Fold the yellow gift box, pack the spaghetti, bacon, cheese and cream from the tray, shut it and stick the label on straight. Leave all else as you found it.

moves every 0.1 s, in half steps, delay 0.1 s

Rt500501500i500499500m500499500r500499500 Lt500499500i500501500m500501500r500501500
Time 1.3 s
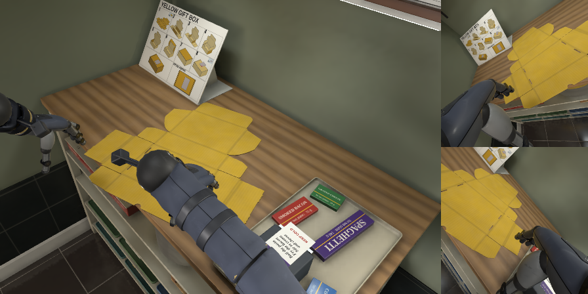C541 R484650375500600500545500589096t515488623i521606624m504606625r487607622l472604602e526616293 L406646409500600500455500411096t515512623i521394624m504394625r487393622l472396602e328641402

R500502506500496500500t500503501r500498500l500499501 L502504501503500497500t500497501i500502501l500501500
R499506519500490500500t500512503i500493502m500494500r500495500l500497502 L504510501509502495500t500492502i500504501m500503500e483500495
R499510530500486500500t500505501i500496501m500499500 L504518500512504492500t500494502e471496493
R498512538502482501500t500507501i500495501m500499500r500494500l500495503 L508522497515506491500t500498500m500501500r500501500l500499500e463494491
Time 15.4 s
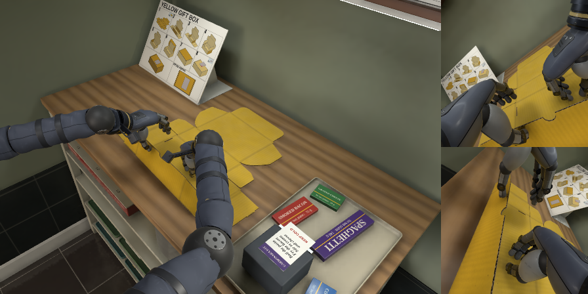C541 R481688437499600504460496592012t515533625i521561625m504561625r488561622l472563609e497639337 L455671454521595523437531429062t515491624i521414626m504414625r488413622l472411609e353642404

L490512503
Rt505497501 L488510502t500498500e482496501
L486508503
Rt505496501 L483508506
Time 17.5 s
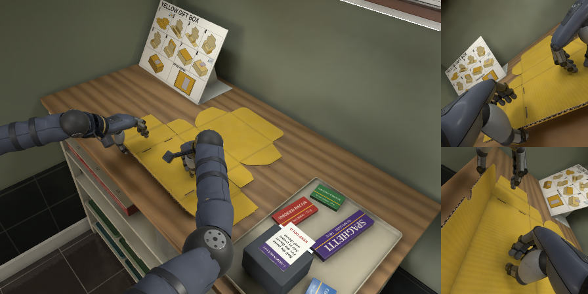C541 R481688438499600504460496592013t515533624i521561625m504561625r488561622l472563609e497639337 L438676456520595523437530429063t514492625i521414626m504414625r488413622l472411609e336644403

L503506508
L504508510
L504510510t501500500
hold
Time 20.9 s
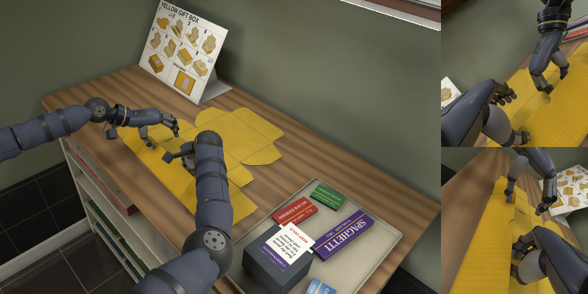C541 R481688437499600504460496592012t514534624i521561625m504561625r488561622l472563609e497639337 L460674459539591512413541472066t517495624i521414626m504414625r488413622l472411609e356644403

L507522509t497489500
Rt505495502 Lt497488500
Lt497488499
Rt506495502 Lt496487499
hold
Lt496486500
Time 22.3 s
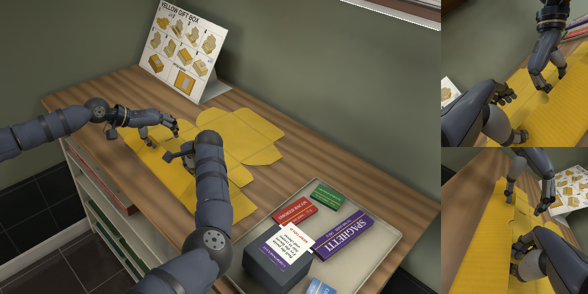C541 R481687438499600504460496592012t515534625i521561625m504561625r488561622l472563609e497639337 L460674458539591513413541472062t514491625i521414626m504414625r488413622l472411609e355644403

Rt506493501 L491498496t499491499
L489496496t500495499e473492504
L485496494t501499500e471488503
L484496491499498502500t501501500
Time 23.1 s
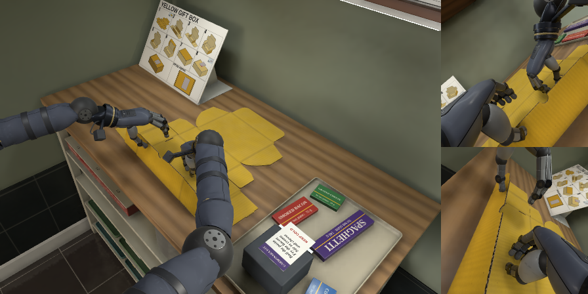C541 R481688438499600504460496592012t516533624i521561625m504561625r488561622l472563609e497639337 L452670453538592514414540469058t515487624i521414626m504414625r488413622l472411609e344640404

L484510491499488504500t501504500
L487510490497486503500t500504501
L490510494497488503500
Rt504493502 L494508498499490504500t500501500e489492500
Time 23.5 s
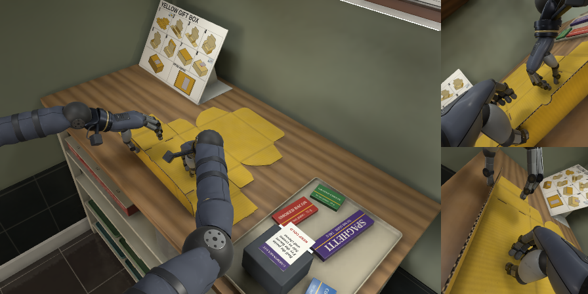C541 R481688438499600504460496592012t516533624i521561625m504561625r488561622l472563609e497639337 L448671450534592516417538460064t515493625i521414626m504414625r488413622l472411609e338638404

L497508501499494502500t500499500
hold
hold
hold
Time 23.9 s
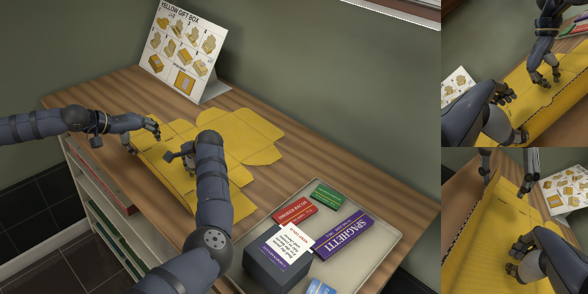C541 R481688438499600504460496592013t516533624i521561625m504561625r488561622l472563609e497639337 L447671449533593517418537457063t515493625i521414626m504414625r488413622l472411609e336638404

L494508515499498502500
L486512524499496504500
Rt503493502 L476516533497496503500
L471516536496496505500
L468516541496494505500
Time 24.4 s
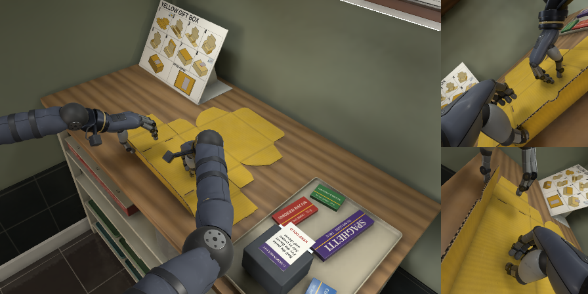C541 R481688438499600504460496592013t516533624i521561625m504561625r488561622l472563609e497639337 L444673452531593517418536455063t515492625i521414626m504414625r488413622l472411609e335638404

L470516542496494505500
L473516541498496506500
Rt503494502 L476512538498498506500
L479508535
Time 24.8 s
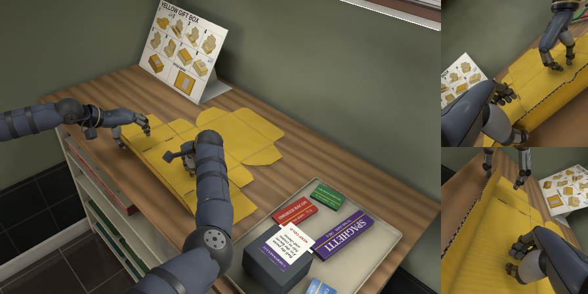C541 R481688438499600504460496592013t515533624i521561625m504561625r488561622l472563609e497639337 L437675460527595516419532451063t515492625i521414626m504414625r488413622l472411609e334637404

L482504534497500503500
L484506535
Rt504494503 L487506532499500504500
L493508529499500504500
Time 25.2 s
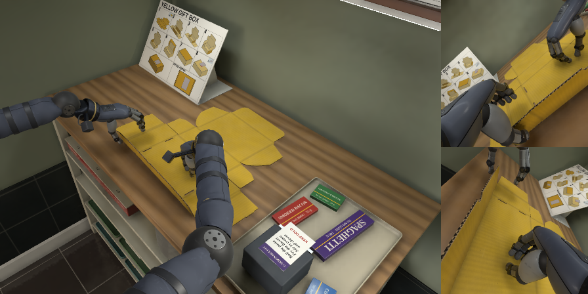C541 R481688438499600504460496592013t515533624i521561625m504561625r488561622l472563609e497639337 L432675466525596515418529451063t515492625i521414626m504414625r488413622l472411609e334637404

L500504528
L508504527499500504500
Rt504493501 L518502525
R501542498 L525502523497502501500
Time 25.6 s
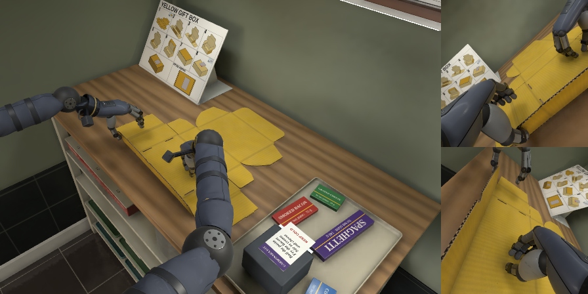C541 R481687438499600504460496592012t515534625i521561625m504561625r488561622l472563609e497639337 L431675471523596514417527451063t515492625i521414626m504414625r488413622l472411609e338637405

L528502522497504501500
L530500521499504502500
L531498519
L532500517500504500500t500498499
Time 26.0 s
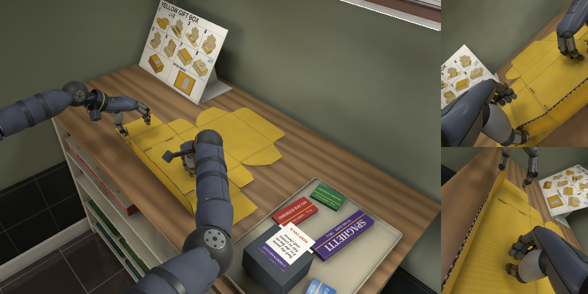C541 R481688438499600504460496592013t515533625i521561625m504561625r488561622l472563609e497639337 L436675475522597512416526452065t515494625i521414626m504414625r488413622l472411609e347637405

Rt504494501 L533502513t500497499
L536504508500504500500
L533504503500506500500t500496500
L531502497499506502500
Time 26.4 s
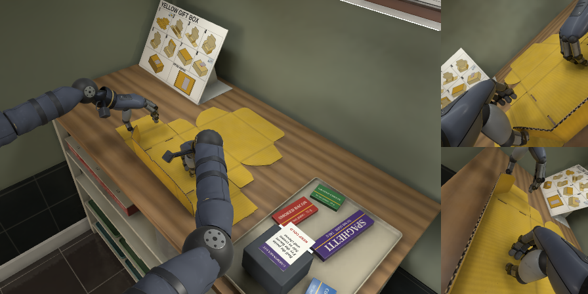C541 R481688438499600504460496592013t515533624i521561625m504561625r488561622l472563609e497639337 L443674476523597512415526455065t515494624i521414626m504414625r488413622l472411609e357636404

L529500492499506502500
L530498490500506500500
L528496490500506500500t501497501e512490498
L526496483500508500500
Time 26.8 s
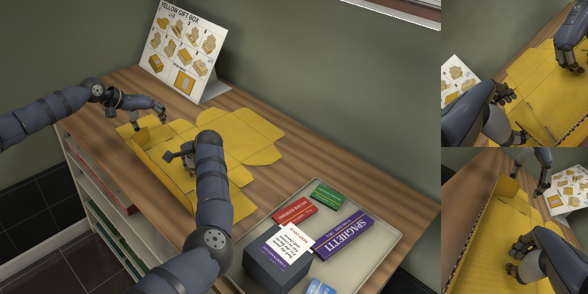C541 R481688438499600504460496592013t515533624i521561625m504561625r488561622l472563609e497639337 L448673474523597511412525459063t514492624i521414626m504414625r488413622l472411609e362635404

L522498479500508500500
L515502478498506499500t502498500
L513502479497506501500
L510504480
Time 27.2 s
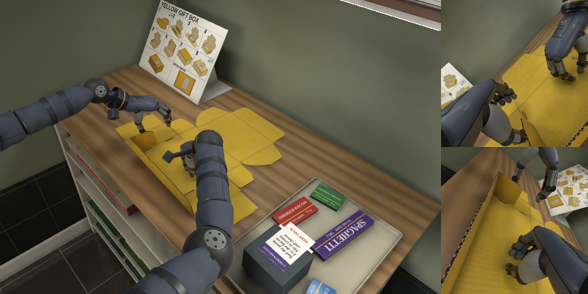C541 R481688438499600504460496592013t515533624i521561625m504561625r488561622l472563609e497639337 L453671469524597510410526464062t514491625i521414626m504414625r488413622l472411609e362634404

L507504481498504499500t502500500
L507506483
L506506485500502500500
Rt503495502 L504506489500502500500t502501500
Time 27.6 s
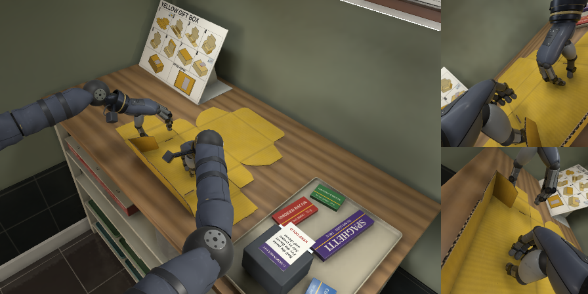C541 R481688438499600504460496592013t515533624i521561625m504561625r488561622l472563609e497639337 L454671463524597509409526467061t515491624i521414626m504414625r488413622l472411609e359635404

L504506491
L504506495499502502500t501501500
L503506499t501501500
L504506501
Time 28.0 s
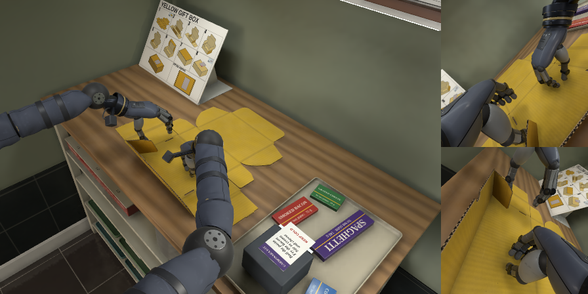C541 R481688438499600504460496592012t515533624i521561625m504561625r488561622l472563609e497639337 L454671460524597509409526468062t516491624i521414626m504414625r488413622l472411609e357635405

L503506503498500499500
Lt501501500
hold
Lt500501500
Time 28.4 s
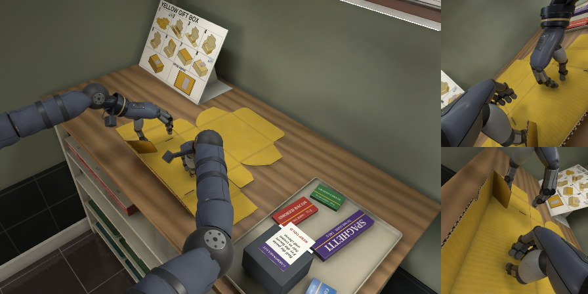C541 R481688438499600504460496592012t515533624i521561625m504561625r488561622l472563609e497639337 L454671460524597508409526468063t515492624i521414626m504414625r488413622l472411609e356635405

hold
hold
L504506512
L503504520500498500500
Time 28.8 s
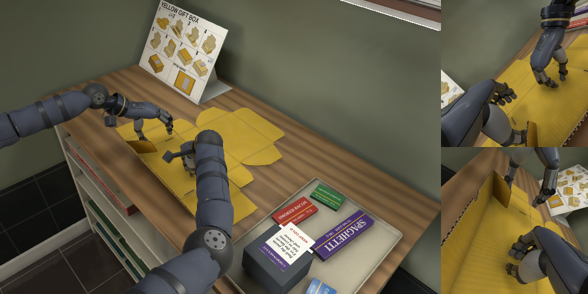C541 R481688438499600504460496592012t515533624i521561625m504561625r488561622l472563609e497639337 L454671460524597508409525468063t515492624i521414626m504414625r488413622l472411609e356635405

L503500525500494500500
L501496529500494500500
L499494530500494500500
R501538498 L496492531499492502500
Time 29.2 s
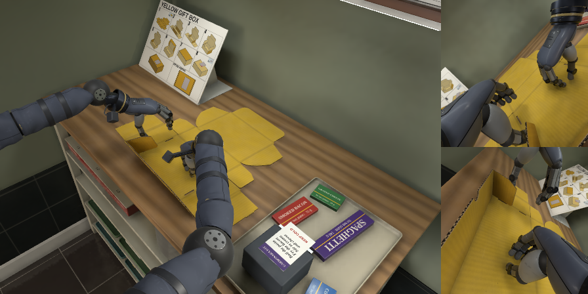C541 R481688438499600504460496592012t515533624i521561625m504561625r488561622l472563609e497639337 L454669464524597509410526465064t515493624i521414626m504414625r488413622l472411609e359635404

R501532498 L493492527499492502500
R503522499t504494502 L491492522500494500500
R503508497 L484490517500494500500t500499500
R504492495t503493502i500501500m500501500r500501500l500501500 L480484511500492500500
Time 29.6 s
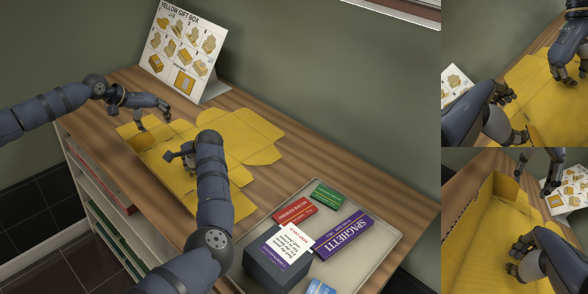C541 R481688438499600503460497592012t515534624i521561625m504561625r488561622l472563609e497639336 L452667469523597510412525461064t515493624i521414626m504414625r488413622l472411609e360633404

R507476492t502493502 L478480506500492500500e472480506
R508462490t499497500i500502500m500501500l500502500 L476478501500492500500e470480505
R506462490t497502499m500501500r500501500 L477480497500492500500
R508468490i500502500m500502500r500502500l500502500 L483488495500492500500
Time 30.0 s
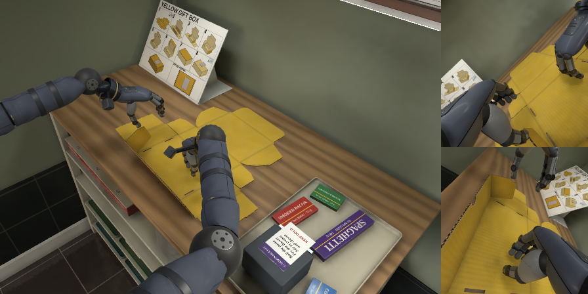C541 R483682436499600503460497592020t517527626i521562625m504562625r488562622l472565609e500637335 L447662470522597512414525455063t515492624i521414626m504414625r488413622l472411609e354629405

R511474489t498502499 L490498492500492500500
R514474486t499499499i500503500m500503500r500503500l500503500 L498500484500494500500t500499500r500501500l501501500
R522476477500498500500 L500500472500494500500i500501500
R530474469t500497500i500503500m500503500r500503500l501503500 L502502462500494500500i500499500l500501500
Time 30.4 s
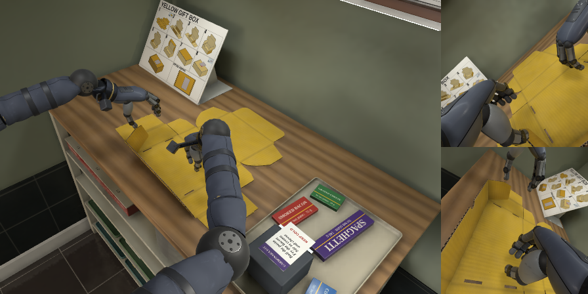C541 R485676433499600503460497592021t515529625i521565625m504565625r488565622l472567609e503634332 L445662468522597513417525451063t515492624i521414626m504414625r488414622l472412609e349628406

R536474463498496499500t500496500i500504500m500504500r500504500l500504500 L506502457499494502500i500501500m500501500
R538474459 L511502451497494501500i500499500m499500500r500501500l500501500
R542476454497496501500t500495500i500505500m500505500r500505500l500505500e535486462 L513504447497494501500t500495500i500502500m500501500
R545476451499494502500t500497500i500503500m500503500r500503500l500503500 L514506443499494502500t500499500i500502500m500502500r500501500l500501500e487492499
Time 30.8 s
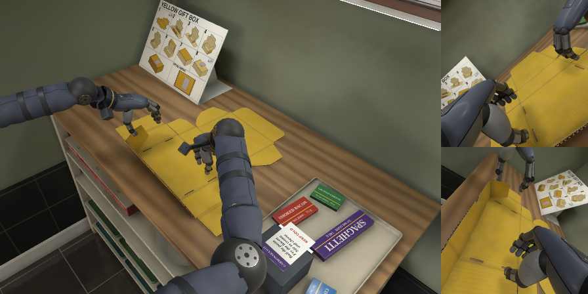C541 R493670425499600502458497591029t515525625i521569625m504569625r488569622l472571609e509633326 L447662458521597513419525446062t515491624i521414626m504414625r488414622l472413609e345627406

R548476450500494500500t500494500i500506500m500506500r500506500l500506500 L516504439499494502500t500496500r500501500
R551476449498494499500t500497500i500503500m500503500r500503500l500503500 L515502437500494500500t500501500i500502500r500501500l500501500
R551478449t500493500i500507500m500507500r500507500l500507500 L516506438500494500500i500501500r500501500
R549480453498494499500t500497500i500502500m500503500r500503500l500502500 L518506438499496502500t500501500i500499500r500502500l500501500
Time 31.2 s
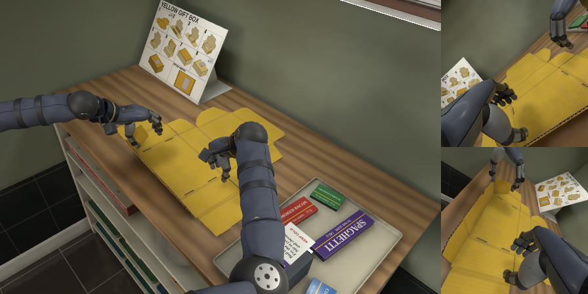C541 R504665414499600502454498589039t515520625i521574625m504574625r488575622l472577609e516630316 L450663445520597515422524443057t515489624i521416626m504416625r488415622l472414609e343626406

R548482455498494499500t500493500i500507500m500507500r500507500l500506500 L519504441497496501500i500501500m500501500r500501500
R547482454497494501500t500497500i500502500m500502500r500502500l500502500 L521504444497496501500t500499500i500501500r500501500
R541484456t501493500i500506500m500506500r500506500l501505500 L519502447499496502500t500495500i500503500m500501500
R537488461498496499500t501497500i500503500m500502500r500503500 L516502450t500499500i501500500r500501500l500501500
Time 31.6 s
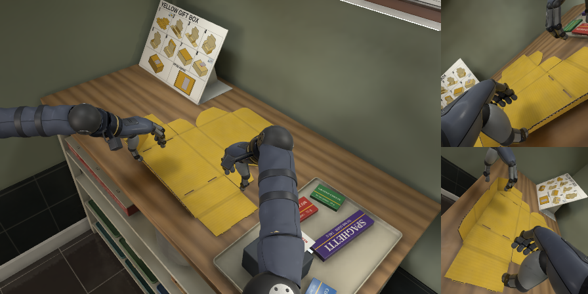C541 R514661404499600501450499587051t514514625i521580625m504580625r488581622l472582610e521629308 L454664432518597514424523440057t515489624i521417626m504417626r488417622l472415609e345626406

R532492468498496499500t500494500i500505500m500505500r500505500l500505500e509490478 L515502458500498500500i500501500m500501500e514494502
R525494476498496499500 L513502467
R514496486t500497500 L508502480
Ri500501500 L500502494499500502500
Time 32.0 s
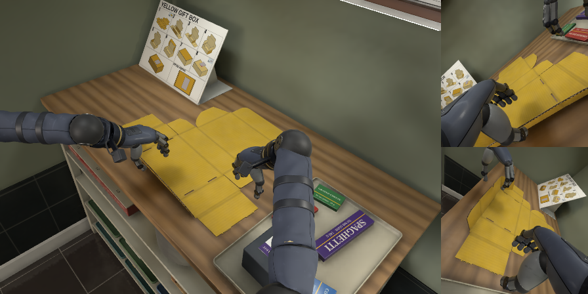C541 R521659397500600500448500585062t515508625i521585625m504585625r488586622l472588610e523628303 L458664424518597515424523439055t515488624i521418626m504418626r488417622l472416609e349626406

Rl500501499 L499500502
hold
Rl500501500
L499500497
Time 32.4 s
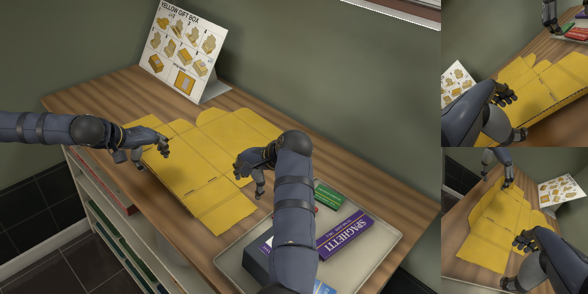C541 R521659397500600500448500585063t515507625i521586626m504586625r488586622l472589609e523628303 L458664424517597514424522439055t515488624i521418626m504418626r488417622l472416609e349626406

L498500495 B502500500
L495500491 B504500500
L495500491 B506500500
L494502489 B507500500
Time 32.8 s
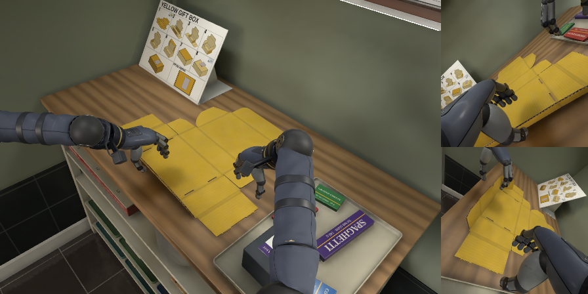C541 R521659398500600500448500585063t515507625i521586626m504586625r488586622l472589609e524628303 L457664423517597514424523439055t515488624i521418626m504418626r488417622l472416609e349626407

L493500484 B509500500
L490500481 B510500500
L489500480 B511500500
L489500478 B512500500
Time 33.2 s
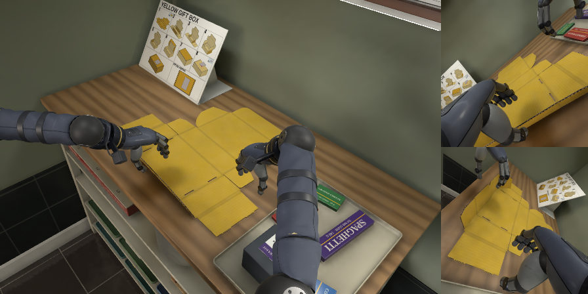C541 R523659402500600500448500585063t515507625i521586626m504586625r488586622l472589609e525628307 L457664423517597515424523439055t515488624i521418626m504418626r488417622l472416609e349626410

L488500476 B513500500
L487502473 B514500500
L487500473 B515500500
L485500472 B516500500
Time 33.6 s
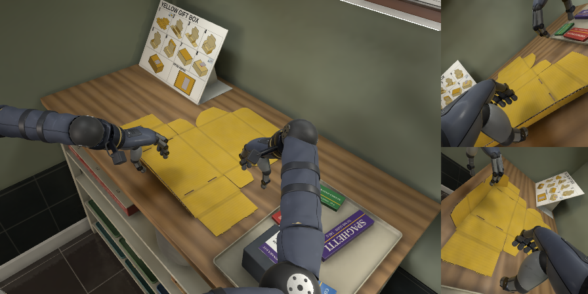C541 R526659407500600500448500585063t515507625i521586626m504586625r488586622l472589609e528628312 L457664423518597515424523439055t515488624i521418626m504418626r488417622l472416609e350627415

L486500471 B516500500
L486500471e491494501 B516500500
L484500470e491492501 B516500501
Re500498500 L484500470 B517500501
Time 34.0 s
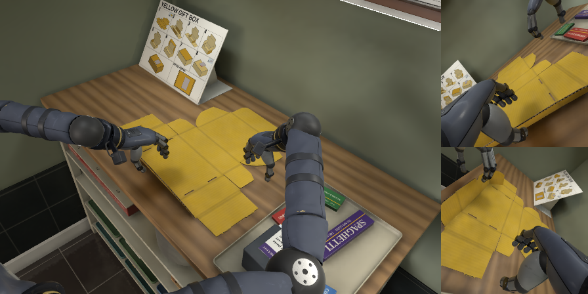C541 R529659413500600500448500585063t515507625i521586626m504586625r488586622l472589609e531628318 L457664423518597515424523439055t515488624i521418626m504418626r488417622l472416609e351626421

L486500471 B517500500
L486500471 B516500500
L486502471 B515500500
L487498473 B515500500
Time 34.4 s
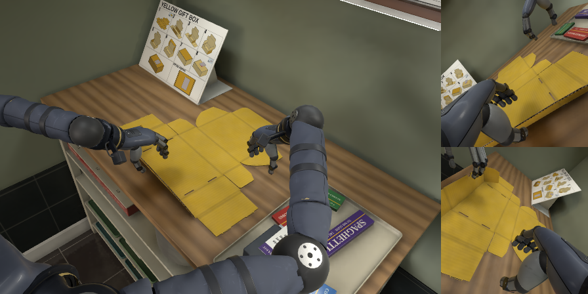C541 R532659420500600500448500585063t515507625i521586625m504586625r488586622l472589609e534628325 L457665423517597514424523439055t515488624i521418626m504418626r488417622l472416609e353625428

L487500473 B514500500
R500500500 L488500476 B513500500
L489498478 B512500500
L489498478 B511500500
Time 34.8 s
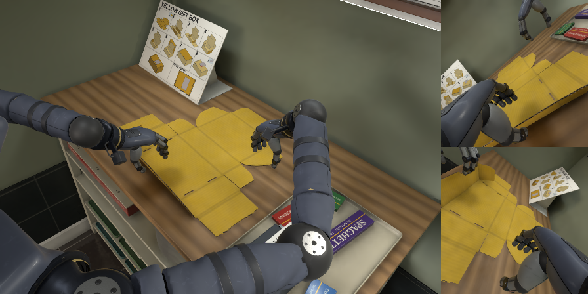C541 R535659425500600500448500585063t515507625i521586626m504586625r488586622l472589609e537628330 L457664423517597514424523439055t515488624i521418626m504418626r488417622l472416609e355626433

L490500481 B510500500
L491500484 B509500500
L494500489 B507500500
L496500490 B506500500
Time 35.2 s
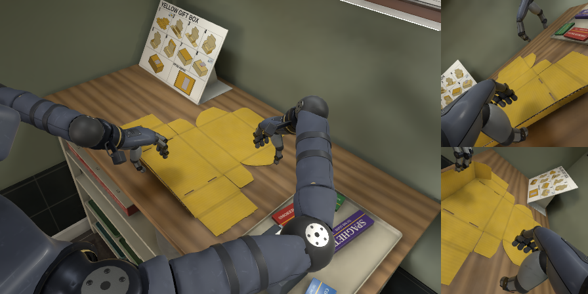C541 R536659429500600500448500585063t515507625i521586626m504586625r488586622l472589609e539628334 L457664423517597514424523439055t515488624i521418626m504418626r488417622l472416609e357626437

L495500491 B504500500
hold
L499500497
hold
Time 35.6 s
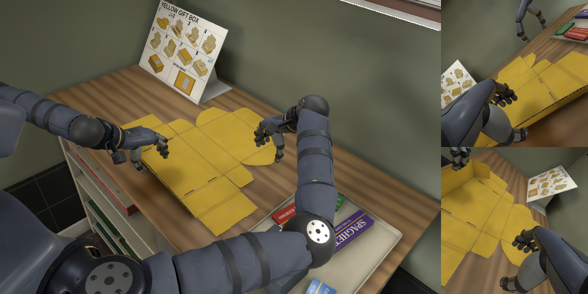C541 R537659430500600500448500585063t515507625i521586626m504586625r488586622l472589609e540628336 L457665423517597514424523439055t515488624i521418626m504418626r488417622l472416609e358626439

hold
hold
Ri500501500l500501500
Rt519510501i501511499m500506501r500502500
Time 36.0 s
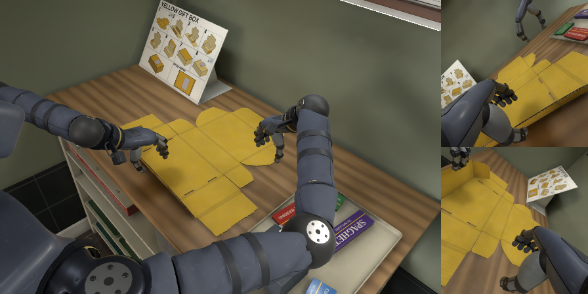C541 R537659430500600500448500585063t515507625i521586626m504586625r488586622l472589609e540628336 L457665423517597514424522439055t515488624i521418626m504418626r488417622l472416609e358626439

Rt545534492i502527494m500524501r499513500l499503499
Rt554558475i504546480m500547492r498528497l495513494
Rt533572459i505545473m500553481r496545485l491525485
Rt495567455i503526481m501540478r496538482l490529478
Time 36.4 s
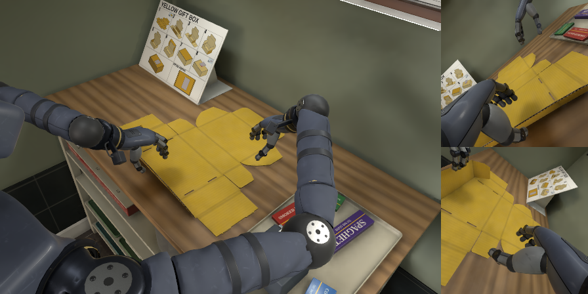C541 R537659430500600500448500585058t569549611i524623614m504622623r486607621l470596607e540628336 L457664423517597514424522439055t515488624i521418626m504418626r488417622l472416609e358626439

Rt483542471i502511490l493521483
Rt484518488i501504496m500509492r499510491
Rr499508492l498504495
R500502500t497501500l499501499 L500502500
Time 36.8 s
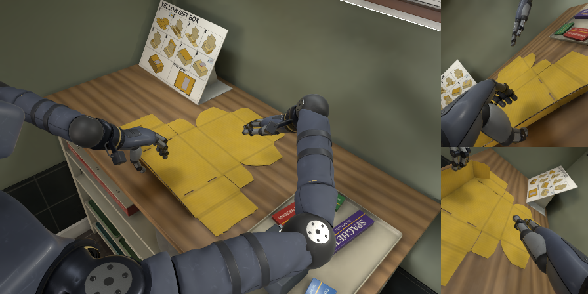C541 R537659430500600500448500585030t558603574i527643598m504653603r483640603l461619590e540628336 L457664423517597514424523439055t515488624i521418626m504418626r488417622l472416609e358626439

R503506497m500501498r500504496l499501499 L500508500501500498500
R507512494502500501500l499503497 L501516498504500495500t500498500i500501500m500501500r500501500
R510518491504498501500 L503522499505500493500t500499500
R513524490m500501498l500502497 L505526498505500493500r500502500l500501500
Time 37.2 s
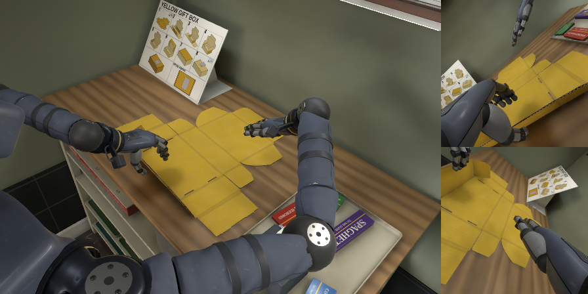C541 R538661429499600501448499585029t556604574i527643597m504652604r482645597l460621588e540629335 L457667423520597516425525439054t515487624i521419626m504418626r488418622l472416609e358628439

R515528489501498503500m500502497l500502497 L505530498505500493500t500495500i500503500m500502500
R518532488503498503500 L505532498506500491500t500499500i500501500m500501500r500502500l500502500
R520534487504498501500 L505532498507500492500t500495500i500503500m500502500
R521534485504498501500 L505528498507500494500t500501500i500501500m500501500r500503500l500503500
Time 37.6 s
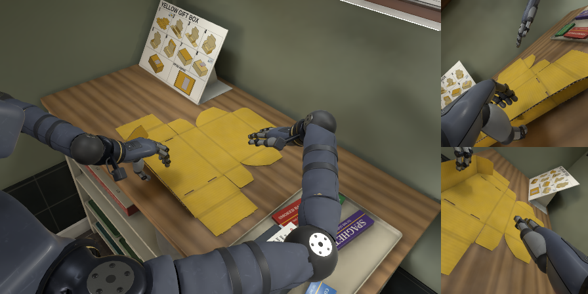C541 R542668427498600503446496584028t556604574i527643597m504651605r482645597l461621588e541632332 L459673423525595520426532440049t515485624i521421626m504420626r488420622l472418609e357634438

R519536484506498502500 L505526498505502493500t500495499i500503499m500502499
R520538482506498502500 L503524497505502493500t500499500i500503500m500504500r500503500l500503500e497518497
R522538483503498503500 L501516498t500494500i500503500m500502500
R524538484503496503500 L501510498501500498500t500498500i500503500m500503500r500504500l500504500
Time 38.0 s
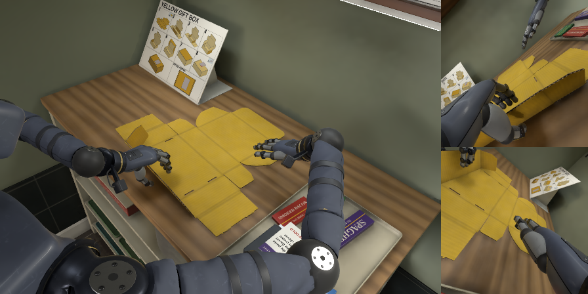C541 R546676424496600506445493583028t556604574i527643597m504651605r482645597l461621588e541637328 L460679422529593524427538442043t515482624i521424625m504423625r488423622l472421609e357640437

R522538483504496501500 Lt500498500i500502500m500501500r500504500l500504500
R520536482504498501500 Lt500489498i500507499m500504499r500506500l500506500
R519534484504498501500 Lt500497500i500504500m500504500l500504500
R519530486504498501500e499508491 Lt500494500i500508500m500512500r500509500l500509500
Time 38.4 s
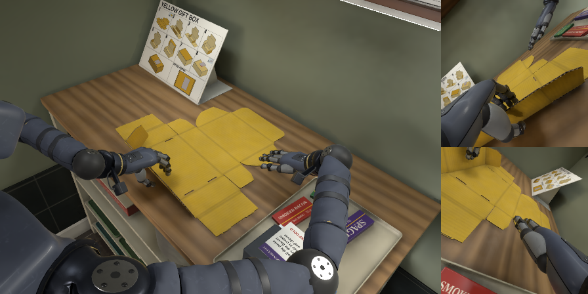C541 R551684420494599509443490582028t556604574i527643597m504651605r482645597l461621588e541641326 L460680422530593523428538442031t515474623i521429625m504426625r488428622l472427609e357640437

R515526489504498501500e500506494 Lt500493501i500510501m500511501r500512500l500512500
R513524490e500508496 L500500500t500498500i500504500m500505500r500505500l500505500
R510520491501498503500e497508497 Lt500497500i500506500m500505500r500506500l501506500
R509514495 Lt500497500i500506500m500506500r500505500l500505500
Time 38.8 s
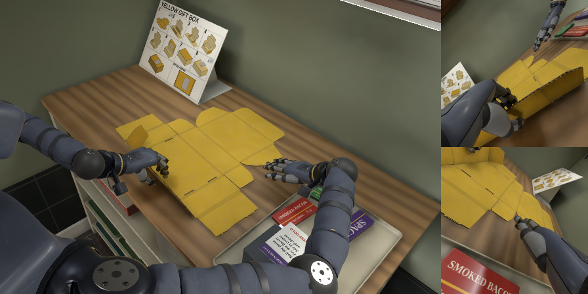C541 R554689418493599511442487581028t556604574i527643597m504651605r482645597l461621588e541643324 L460680422530593523428538442018t515470624i521437625m504436625r488438622l472436609e357641437

R503508497502500501500 Lt500497500i500505500m500505500
Lt500496500i500506499m500506499r500506500l500506500
Lt499496500i500506500m500506500r500505500l500506500
Lm500505500r500505500
